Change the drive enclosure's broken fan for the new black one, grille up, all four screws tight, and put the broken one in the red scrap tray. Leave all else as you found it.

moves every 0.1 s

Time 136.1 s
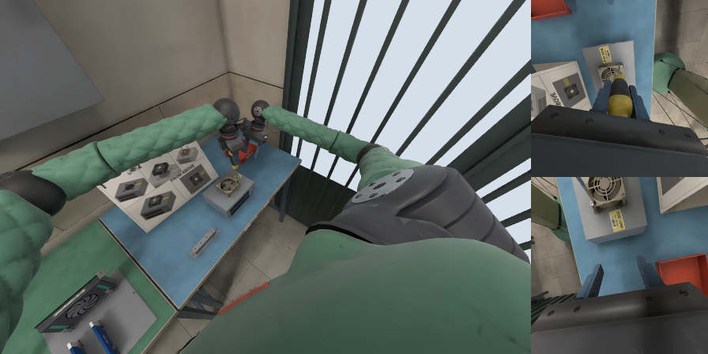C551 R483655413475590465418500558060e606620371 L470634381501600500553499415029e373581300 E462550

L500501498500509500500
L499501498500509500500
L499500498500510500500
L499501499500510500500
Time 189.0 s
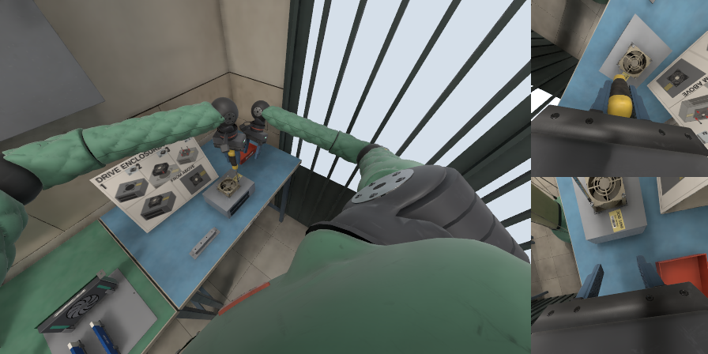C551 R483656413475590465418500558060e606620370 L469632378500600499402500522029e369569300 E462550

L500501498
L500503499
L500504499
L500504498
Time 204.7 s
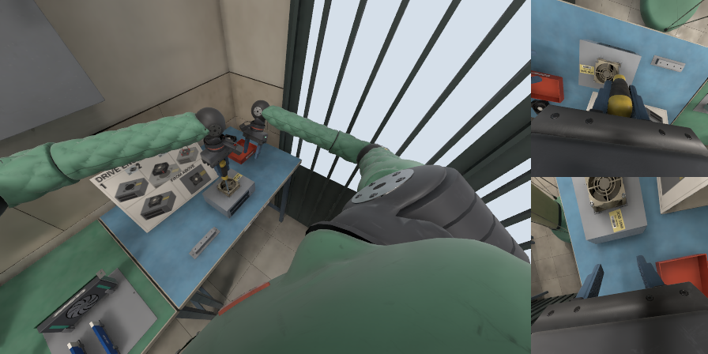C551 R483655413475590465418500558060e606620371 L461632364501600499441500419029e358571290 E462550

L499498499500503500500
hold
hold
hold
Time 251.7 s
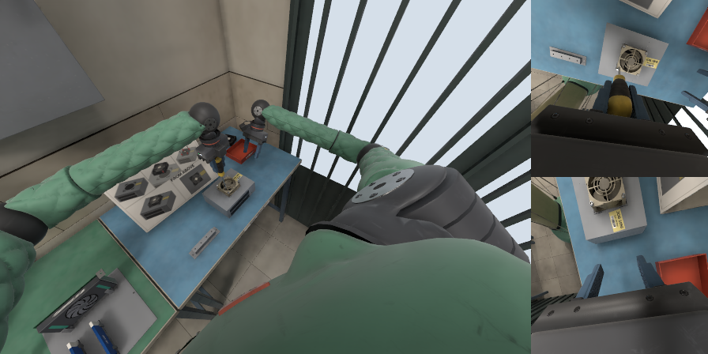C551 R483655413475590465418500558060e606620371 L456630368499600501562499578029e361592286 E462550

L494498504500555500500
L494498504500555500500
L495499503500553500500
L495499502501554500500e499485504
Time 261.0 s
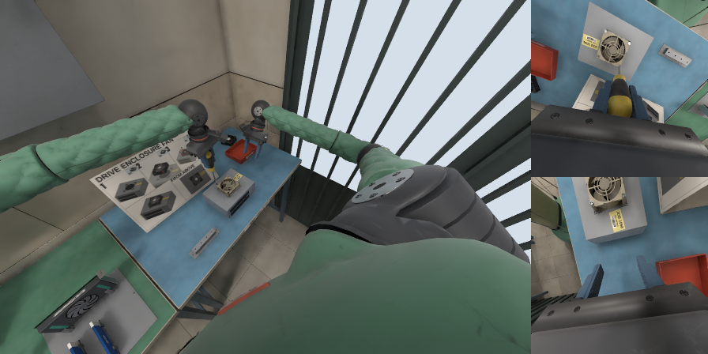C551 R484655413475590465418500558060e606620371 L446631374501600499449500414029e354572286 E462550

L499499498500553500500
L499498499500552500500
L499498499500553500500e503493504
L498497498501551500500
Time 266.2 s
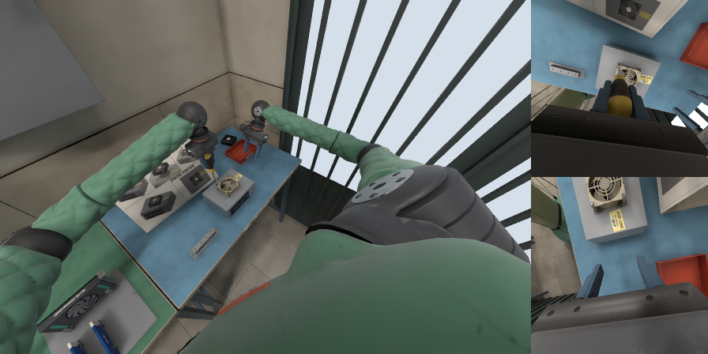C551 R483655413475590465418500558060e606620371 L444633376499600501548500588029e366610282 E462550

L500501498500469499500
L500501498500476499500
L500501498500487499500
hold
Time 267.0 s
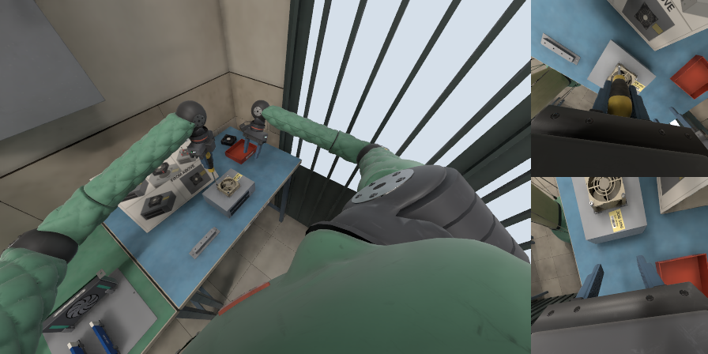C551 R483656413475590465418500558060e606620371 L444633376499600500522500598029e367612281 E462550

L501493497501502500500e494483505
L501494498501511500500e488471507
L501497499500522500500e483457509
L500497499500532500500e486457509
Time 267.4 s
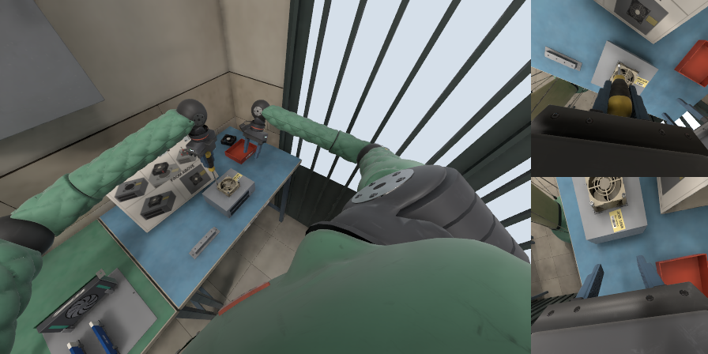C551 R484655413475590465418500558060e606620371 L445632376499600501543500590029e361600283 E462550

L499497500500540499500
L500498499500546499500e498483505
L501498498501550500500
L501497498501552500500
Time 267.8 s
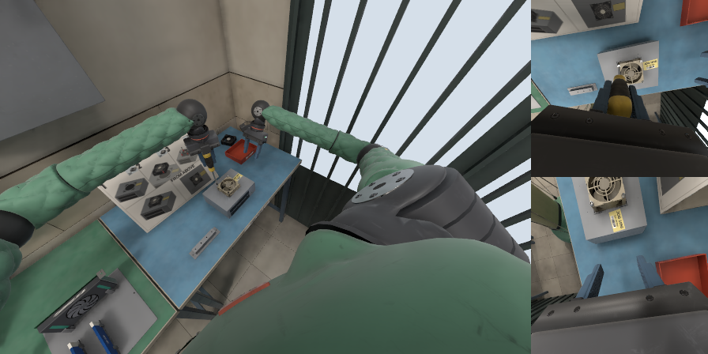C551 R484656413475590465418500558060e606620371 L445632376500600502591499542029e358590284 E462550

L501498498500552500500e500486506
L501498499500553500500
L501498499500552500500
L501498497501553500500
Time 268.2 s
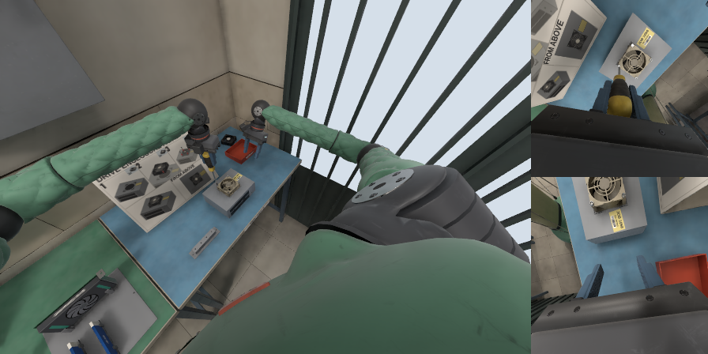C551 R484655413475590465418500558060e606620371 L446631376502600501594499465029e357584285 E462550

L501498497501552500500e501487505
L500499497500553500500
L500497498500553500500
L500499496501554500500
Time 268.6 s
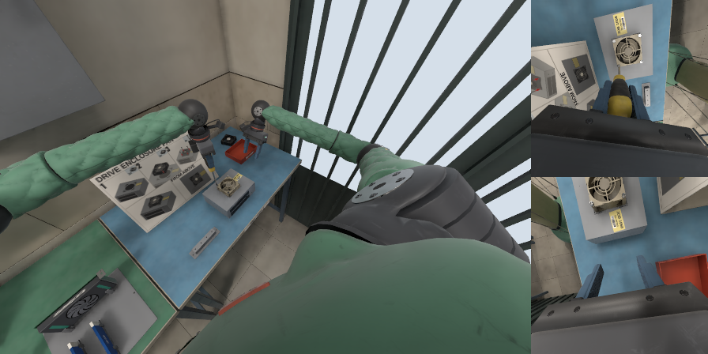C551 R484655413475590465418500558060e606620371 L446632375502600500542499409029e356578286 E462550

L500498497501553500500e501490504
L499498496501553500500
L500498497500552500500
L500498498500553500500
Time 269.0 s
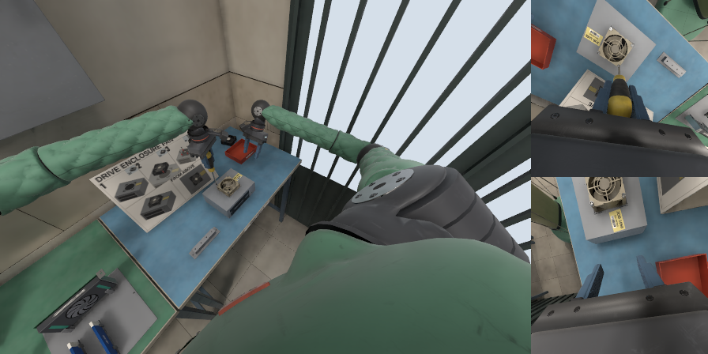C551 R484655413475590465418500558060e606620371 L446632374502600499465500406029e355574286 E462550

L499498498501552500500e502491504
L499498497501552500500
L498498496501552500500
L499498499500553500500
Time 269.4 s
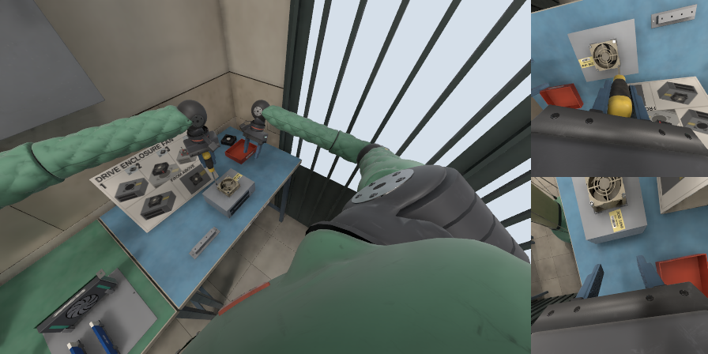C551 R484655413475590465418500558060e606620371 L445632374501600499409500459029e354570286 E462550

L498498500500554500500e503493505
L499498498501545500500
L499498497501535500500
L500497499500522500500
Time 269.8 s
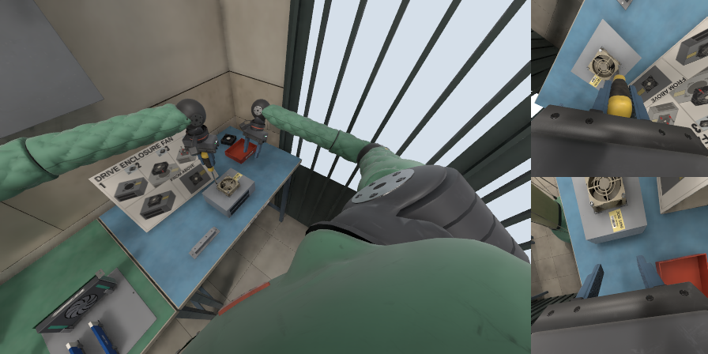C551 R484654413475590465418500558060e606620371 L444631374500600499402500518029e353566286 E462550

L500498499500509500500
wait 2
L500498498
L500499498
L500501498
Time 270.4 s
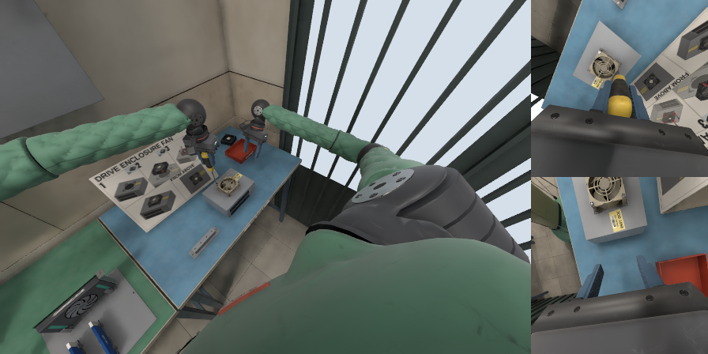C551 R484655413475590465418500558060e606620371 L444631374500600499402500522029e354566286 E462550

L500503498
L500505499
L500505499
L500504499
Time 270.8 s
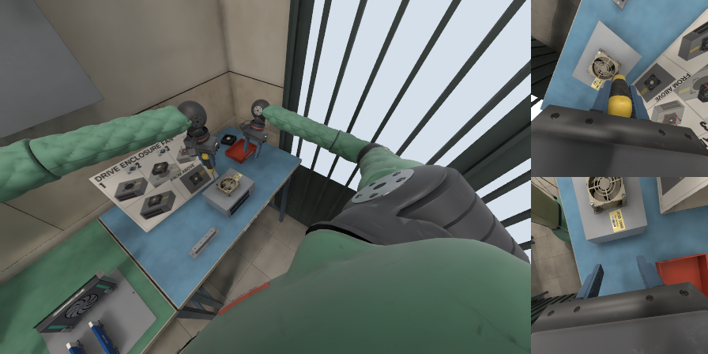C551 R484655413475590465418500558060e606620371 L444633374500600498402500522029e354567287 E462550

L500503498
hold
L500502499500494500500
L500502499500484500500
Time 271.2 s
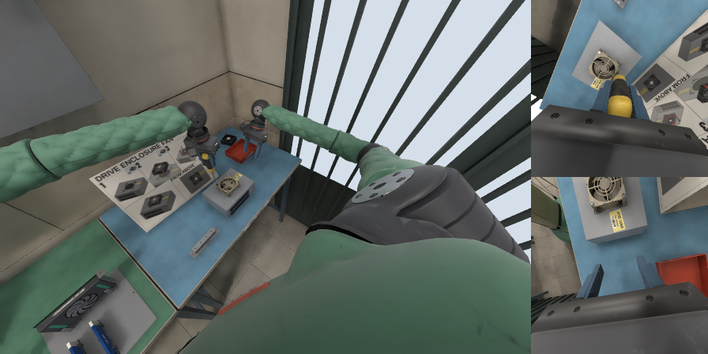C550 R483655413475590465418500558060e606620371 L444633374500600498402500519029e354567287 E462550

L501502499500474500500
L501502497501467500500
L501502497501463500500
L499502497501462499500
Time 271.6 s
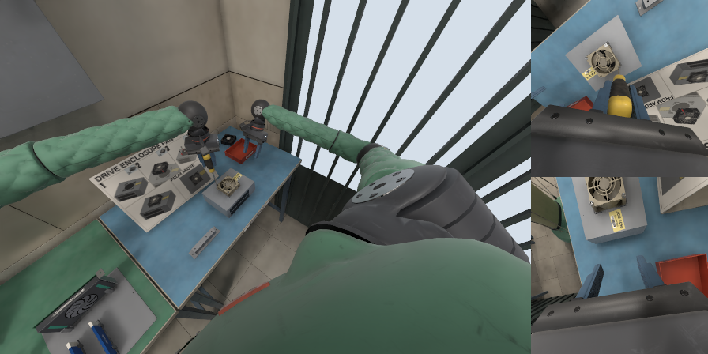C550 R483655413475590465418500558060e606620371 L445633374500600499403500475029e354570287 E462550

L499502499500462499500
L501502499500462500500
L502502498500462501500
L500502498500462500500
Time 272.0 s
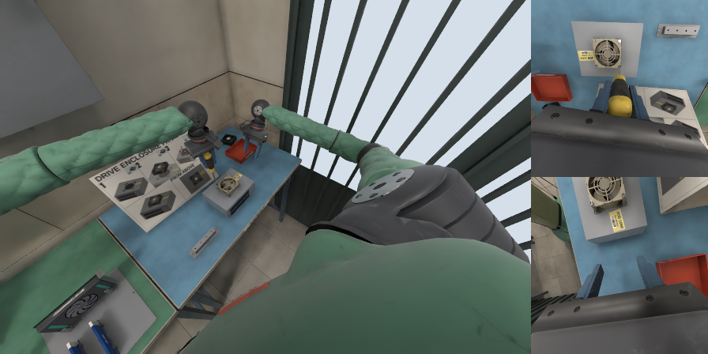C550 R484655413475590465418500558060e606620371 L446633374501600499431500427029e355574286 E462550

L501502499500461500500
L500502500499462500500
L500502499500463500500
L499502499500462499500
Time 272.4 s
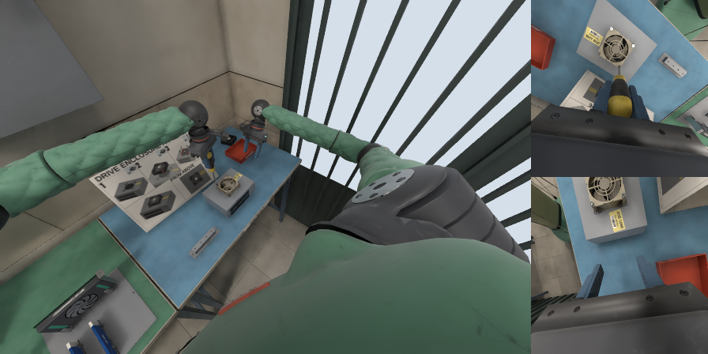C551 R483655413475590465418500558060e606620371 L446633375502600499481500402029e355578286 E462550

L500502498500462500500
L500502498500461500500
L500502498500462500500
L500502500499462500500
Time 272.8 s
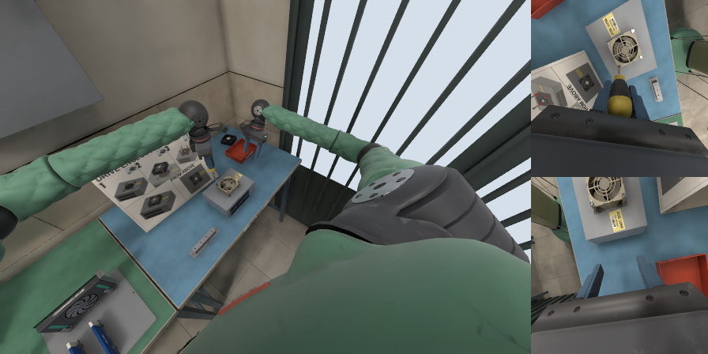C551 R483655413475590465418500558060e606620371 L446633375502600501535500406029e356582285 E462550

L499502499499462499500
L499502498500462499500
L498502498500461499500
L500502498500462500500
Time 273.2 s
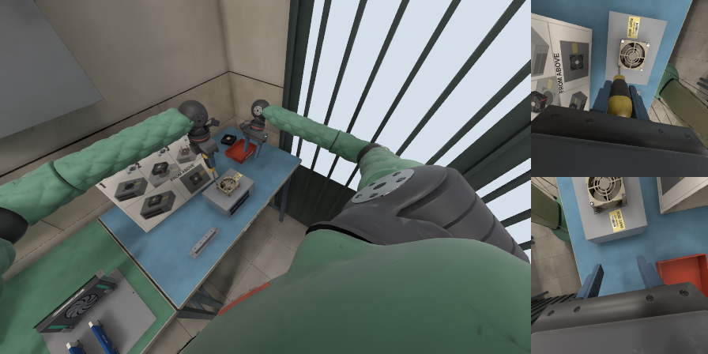C551 R483655413475590465418500558060e606620371 L446632376502600501580499440029e357587285 E462550

L500502498500463500500
L499502497500463499500
L499502499499462499500
L499502499499461499500
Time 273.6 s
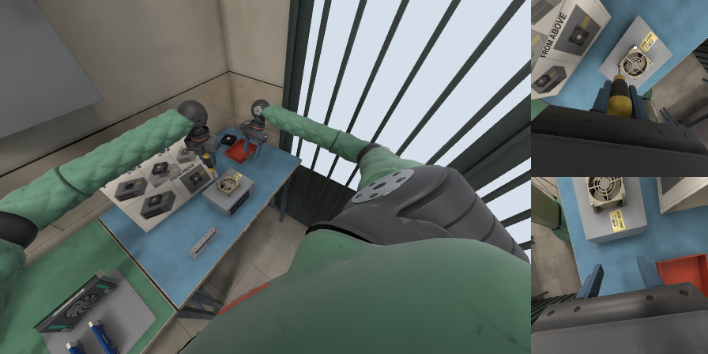C550 R483655413475590465418500558060e606620371 L445632376501600502600500491029e359592284 E462550

L499502497500462499500
L499502498500461499500
L499502497500462499500
L499501497500462499500
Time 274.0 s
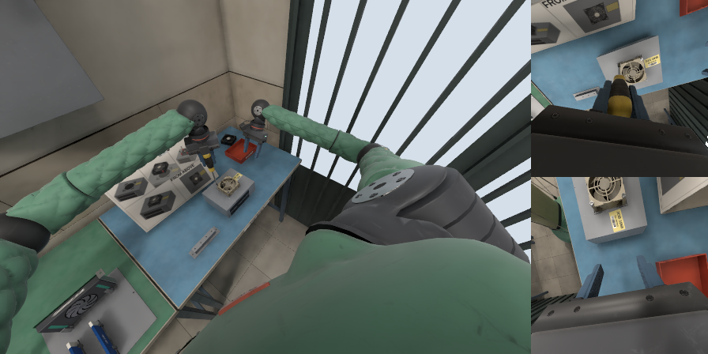C550 R483655413475590465418500558060e606620371 L445632377500600502589499545029e361598283 E462550

L499502497500462499500
L501502499499463500500
L501502499499462500500
L500502498500464499500
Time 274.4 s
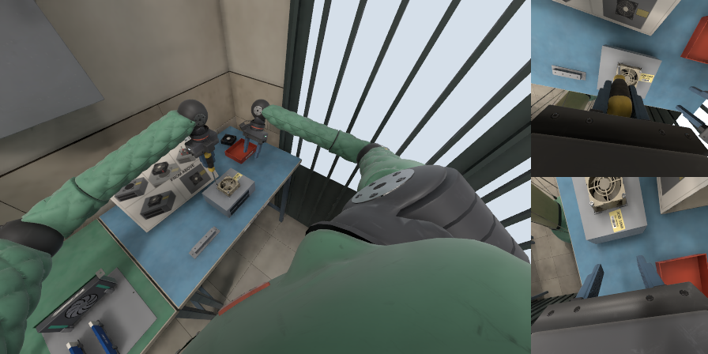C550 R483655413475590465418500558060e606620371 L444632377498600500553501585029e364605283 E462550

L498502497501469498500
L500502497501479499500
L500502497501489499500
hold
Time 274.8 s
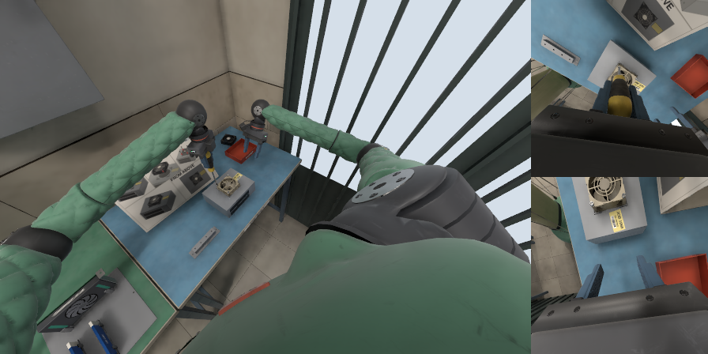C550 R483655413475590465418500558060e606620371 L444632376499600501523500597029e366609282 E462550

hold
L501502499500500500500
hold
L500498498
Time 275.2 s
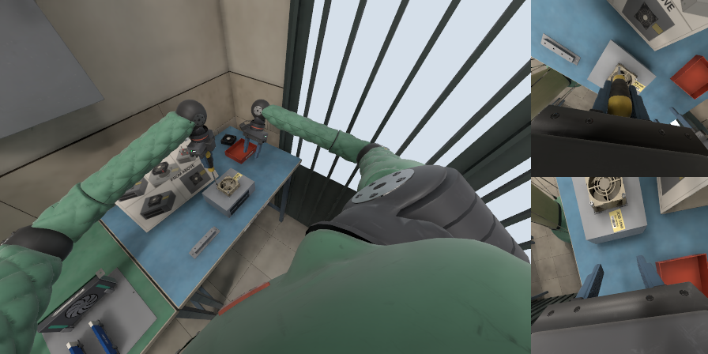C550 R483655413475590465418500558060e606620371 L444632376499600500522500598029e366609282 E462550

L500497498e499494502
L500495498e496488504
L501494498e496485505
L501494497501503500500e494481505
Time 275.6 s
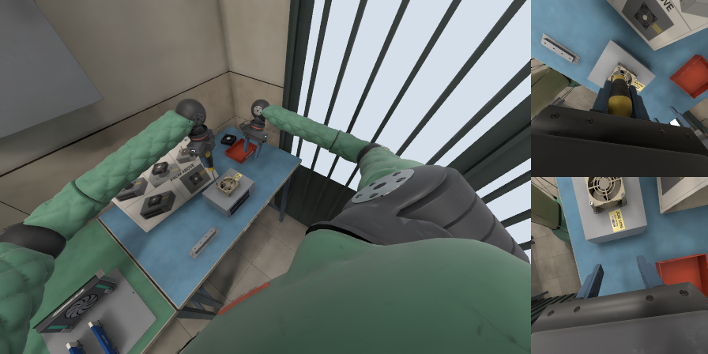C551 R484655413475590465418500558060e606620371 L444632376499600501522500598029e364605282 E462550

L500495499500513500500e490470507
L500497499500525500500e491471507
L500498500500539500500
L500498500500548499500
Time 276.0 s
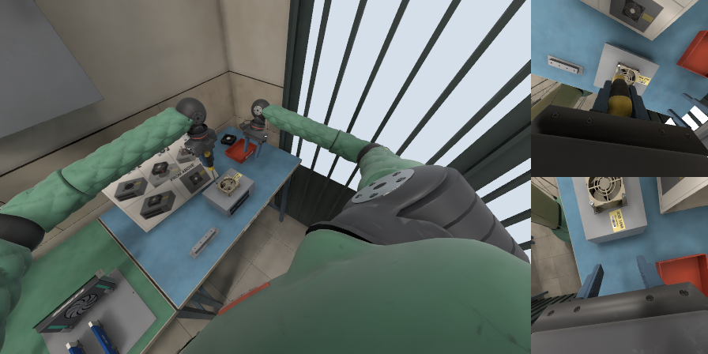C551 R484654413475590465418500558060e606620371 L444631376499600501554500584029e359594284 E462550

L500498499500553499500e498484505
L501498498501553500500
L502498497501553500500
L502498498500553500500
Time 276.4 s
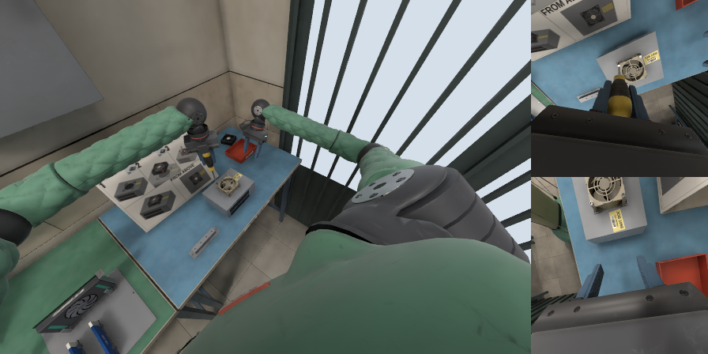C551 R484654413475590465418500558060e606620371 L445631376501600502598499521029e358588285 E462550

L501498499500553500500e501485506
L501498497501552500500
L500498497501553500500
L501499497500554500500
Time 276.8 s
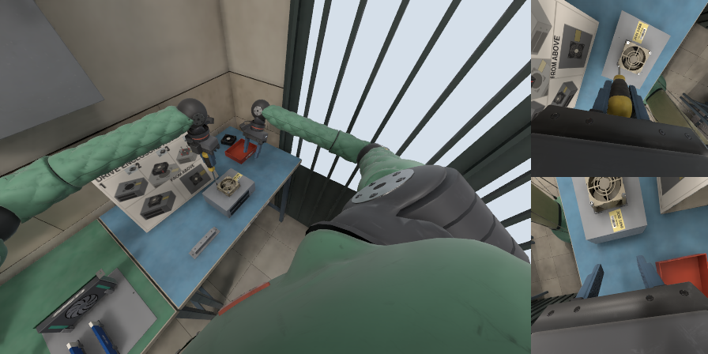C551 R484655413475590465418500558060e606620371 L446631376502600501584499446029e356582285 E462550

L500498498500553500500
L500497497501554500500e501488505
L500498497501552500500
L500498496501553500500
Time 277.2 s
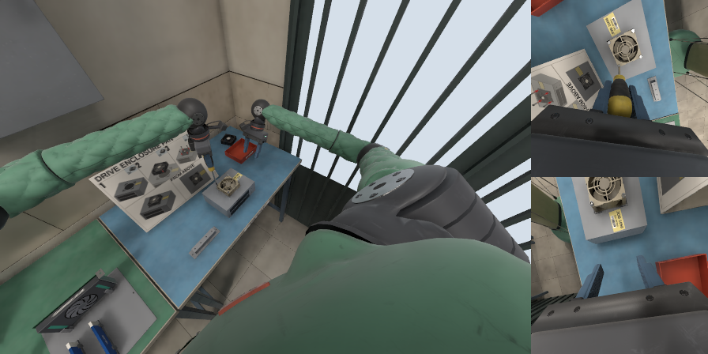C551 R484654413475590465418500558060e606620371 L446631375502600500522500402029e355577286 E462550

L500498498500553500500
L499498498500552500500e502490504
L499499497501553500500
L499498497501553500500
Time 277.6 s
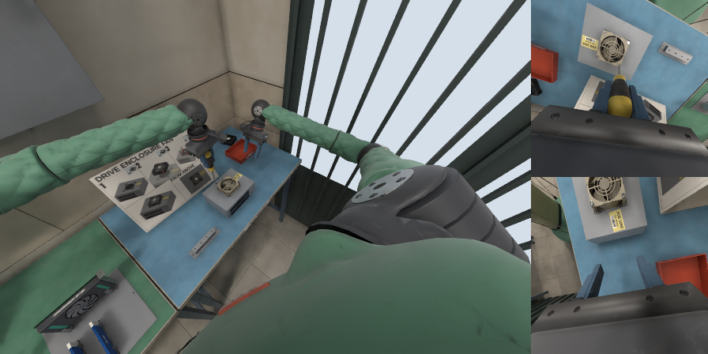C551 R484655413475590465418500558060e606620371 L446631374502600499446500416029e354573286 E462550

L499499498500553500500
L499498499500554500500e502492504
L499498497501553500500
L499497498501550500500
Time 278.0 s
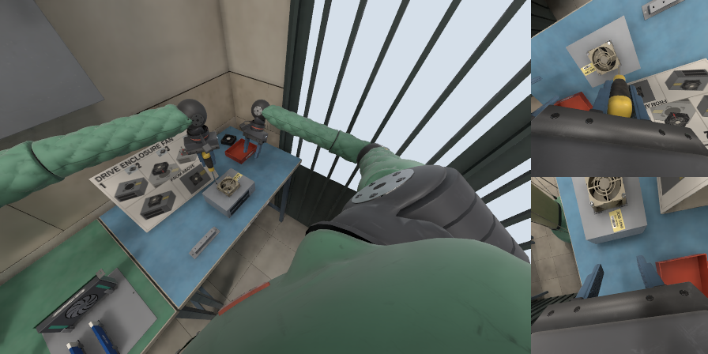C551 R484655413475590465418500558060e606620371 L445631374500600499402500479029e354569286 E462550

L499498499500540500500
L499498499500528500500
L500499499500514500500
L500499498
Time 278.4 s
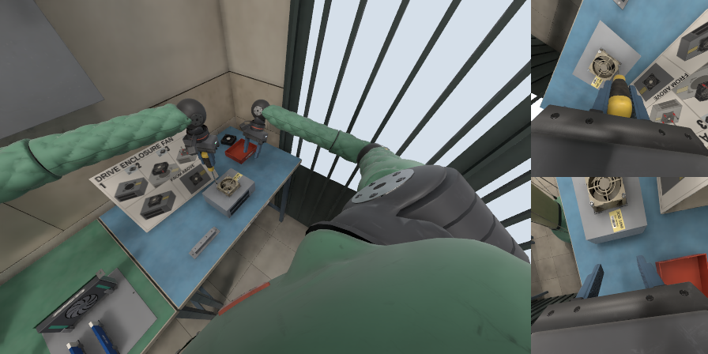C551 R484655413475590465418500558060e606620371 L444631374500600499402500521029e354568286 E462550

L500498498500501500500
hold
hold
L500499498
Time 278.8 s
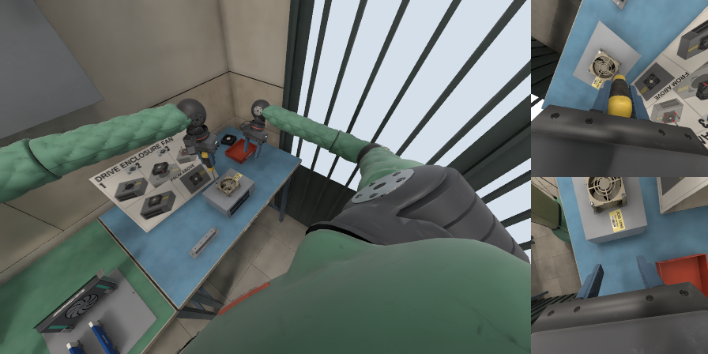C551 R484655413475590465418500558060e606620371 L444631374500600498403500522029e354568286 E462550

L500501498
L500503498
L500504499
L500504499
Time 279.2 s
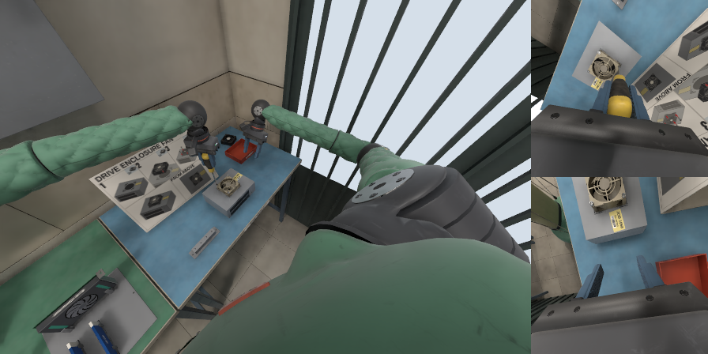C551 R484655413475590465418500558060e606620371 L445633374500600498402500522029e354569286 E462550

L500504499
hold
L500503499
L500502498501497500500
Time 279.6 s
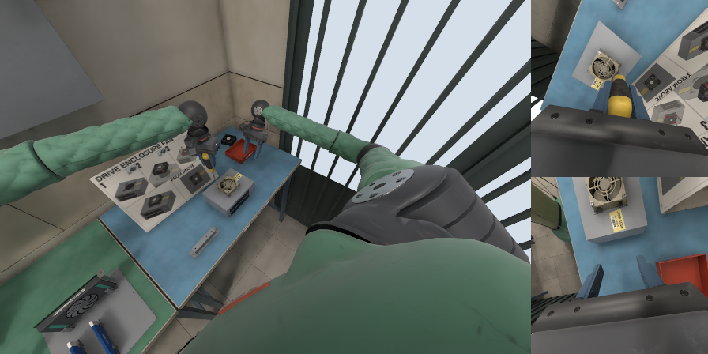C550 R483655414475590465418500558060e606620371 L444633375499600498402500522029e354569287 E462550

L501502498501488500500
L499502498501478499500
L500502498501469499500
L501502498501464500500
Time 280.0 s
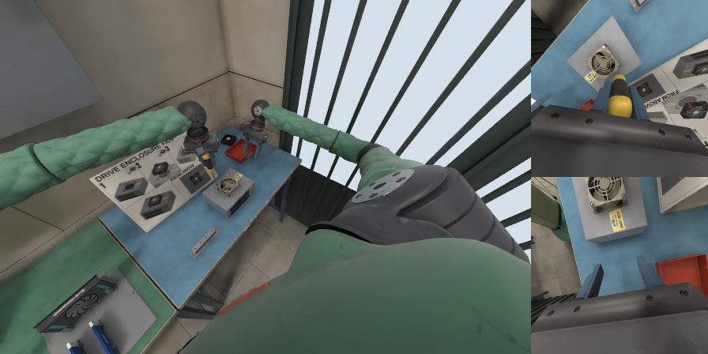C550 R483655413475590465418500558060e606620371 L445633374500600498401500486029e354571286 E462550

L501501499500463500500
L501501499500462500500
L501501499500462500500
L501501497501462500500
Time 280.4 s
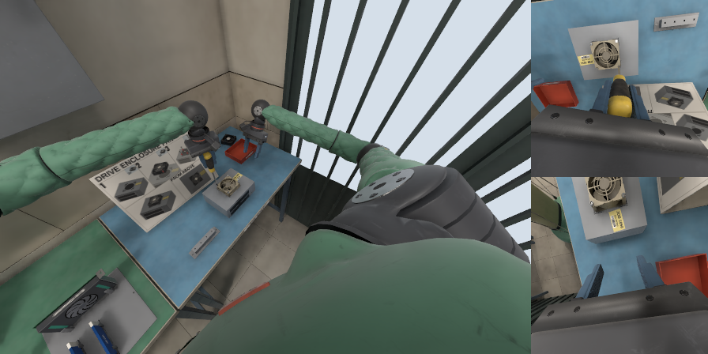C551 R483655413475590465418500558060e606620371 L446633374501600498423500437029e355574286 E462550

L501501498501462500500
L501501499500462500500
L499501500499462499500
L499502499500462499500
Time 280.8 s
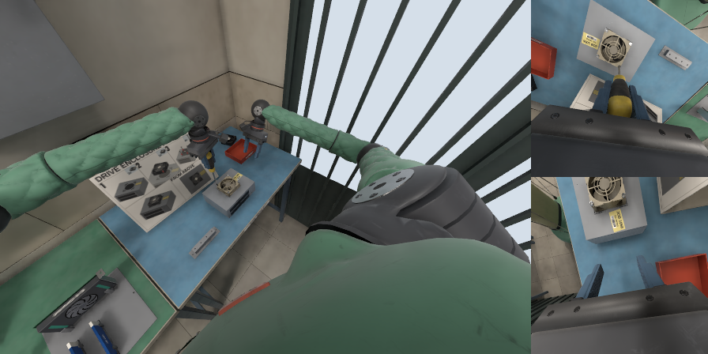C551 R483655413475590465418500558060e606620371 L446633375502600499468500405029e355578286 E462550

L501502499500461500500
L500501498500462500500
L501501499500462500500
L499502498500461499500
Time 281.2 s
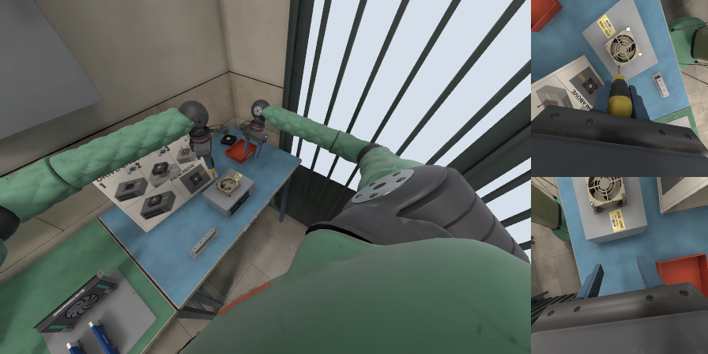C550 R483655413475590465418500558060e606620371 L447633375501600500523500403029e356583285 E462550

L499502500499462499500
L499501500499462499500
L501502498500462500500
L501501498500461500500
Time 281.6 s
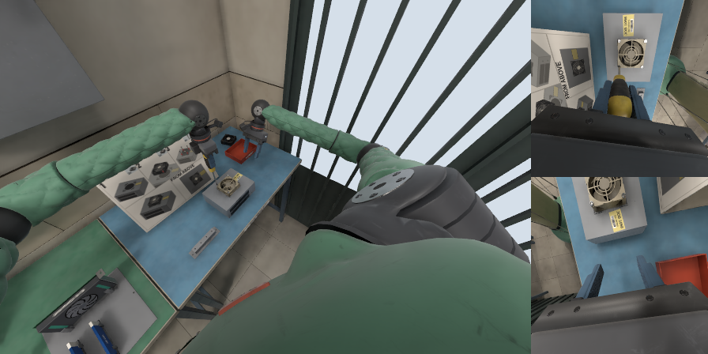C551 R483655413475590465418500558060e606620371 L446633376501600501571500430029e358587285 E462550

L499501498500462499500
L498502499499462498500
L499502499499463499500
L501501498500462500500
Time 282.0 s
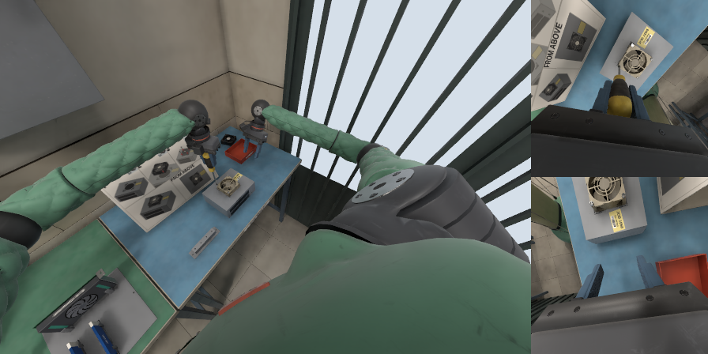C550 R483655413475590465418500558060e606620371 L446633376500600501598500478029e359593284 E462550

L499501498500461499500
L500501498500462499500
L500502498500462499500
L500501498500463499500
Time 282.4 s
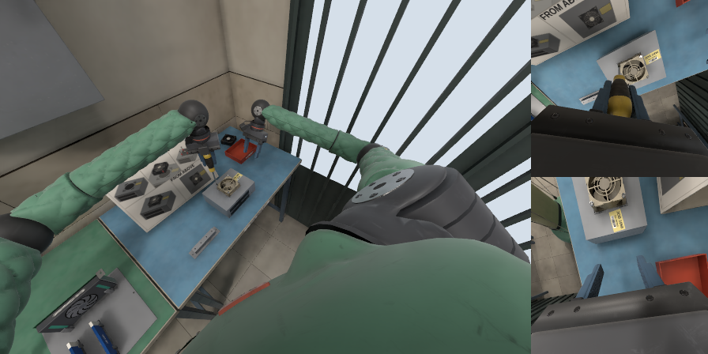C551 R483655413475590465418500558060e606620371 L445633376499600502594500533029e362599284 E462550

L499501498500462498500
L499502498500462498500
L500501498500461499500
L500501498500462499500
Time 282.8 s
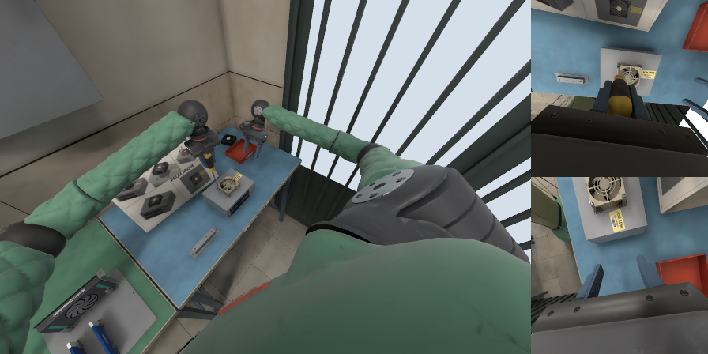C550 R483655413475590465418500558060e606620371 L445633376498600501563500578029e364605283 E462550

L500501498500463499500
L499502498500467498500
L499502497501474498500
L500502497501485499500
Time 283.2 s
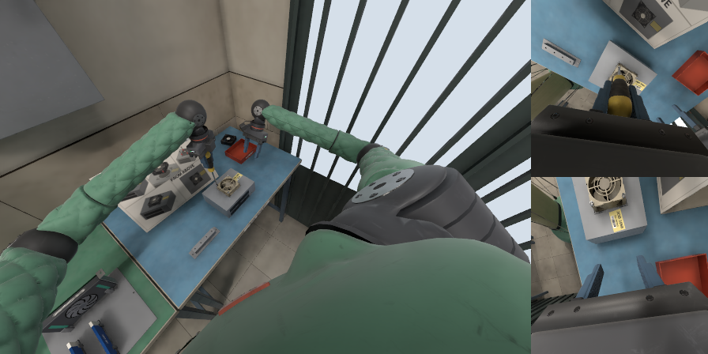C550 R483655413475590465418500558060e606620371 L444633376499600501525499597029e367612282 E462550

hold
L501502499
hold
L500498499500500500500
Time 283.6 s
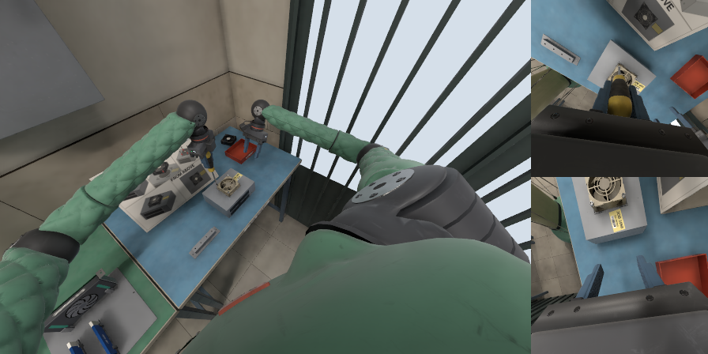C550 R483655413475590465418500558060e606620371 L444633376498600500523500597029e368613282 E462550

L501497499e499495503
L501496499e497490503
L501494498501499499500e495487503
L501493498501501499500e493484504
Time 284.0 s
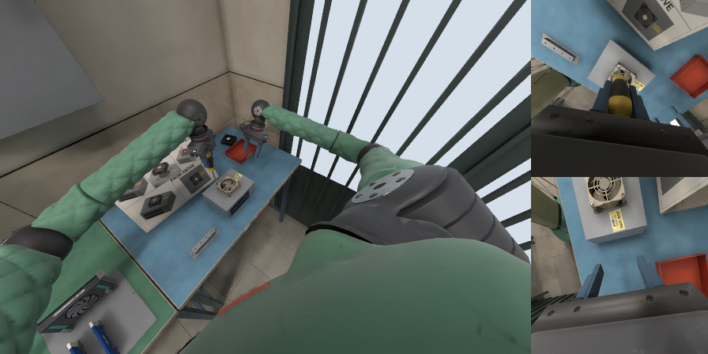C551 R484655413475590465418500558060e606620371 L444632376499600501522500598029e366609282 E462550

L499495498501511499500e488472506
L500496499500522500500e484456508
L500497499500533500500e487456508
L501498499500542500500
